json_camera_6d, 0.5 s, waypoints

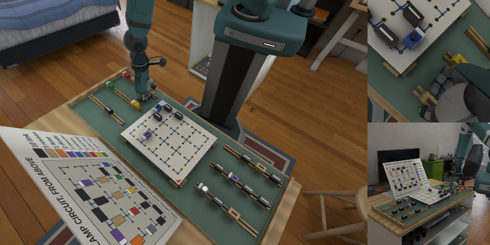R -132 -142 762, 33 7 94, -53 84 12, 11, tips 17 46 121, 22 71 100, 5 74 105. Base. Camera 599, 5 -56 -83
{"arm": {"position": [-0.132, -0.142, 0.762], "rotation": [0.784, 0.536, -0.312, -0.526, 0.841, 0.122], "gripper": 0.011, "thumb": [0.017, 0.046, 0.121], "index": [0.022, 0.071, 0.100], "middle": [0.005, 0.074, 0.105]}, "base": [0.000, 0.000, 0.000]}

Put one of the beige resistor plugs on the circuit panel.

{"arm": {"position": [-0.128, -0.167, 0.709], "rotation": [0.837, 0.478, -0.268, -0.470, 0.877, 0.099], "gripper": 0.000, "thumb": [0.018, 0.054, 0.118], "index": [0.022, 0.069, 0.100], "middle": [0.005, 0.072, 0.105]}, "base": [0.000, 0.000, 0.000]}
